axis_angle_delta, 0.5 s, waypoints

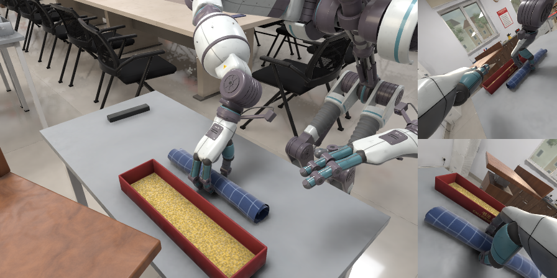R 870 88 802, 0 0 -100, 100 3 0, 36, tips 21 25 154, 30 81 155, 5 81 155. L 757 379 893, 35 -14 -93, -86 35 -38, 35, tips 73 -128 92, 38 -177 120, 6 -189 126. Base. Camera 1303 580 1363, -54 -64 -55, -76 65 -2

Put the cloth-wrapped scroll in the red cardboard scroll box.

right position: 0.0 0.0 1.3; gripper: 2.1; thumb: 0.1 1.9 -0.3; index: 0.0 -1.1 -0.3; middle: 0.0 -0.7 -0.2
left position: 0.0 0.0 0.0; gripper: 3.5; thumb: 0.0 0.0 0.0; index: 0.0 0.1 0.1; middle: 0.0 0.0 0.1
base: 0.0 0.0 0.0
